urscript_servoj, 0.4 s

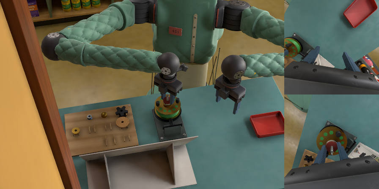R joints 105 34 -87 117 -74 95 -67, 623 -26 127, 0 0 -100, 50 87 0, 35. L joints 107 49 -83 110 108 -104 25, 689 214 203, 0 0 -100, 62 79 0, 75. Torso joints 455. Camera 1808 104 1514, -65 -13 -75, -16 99 -4
servoj([1.8405, 0.5982, -1.5188, 2.0364, -1.2840, 1.6498, -1.1623]) # right
rq_move(175) # right
servoj([1.8721, 0.8582, -1.4519, 1.9171, 1.8766, -1.8194, 0.4448]) # left
rq_move(81) # left
set_torso([0.455])

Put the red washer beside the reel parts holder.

servoj([1.8526, 0.5946, -1.5071, 2.0254, -1.2676, 1.6643, -1.1652]) # right
rq_move(186) # right
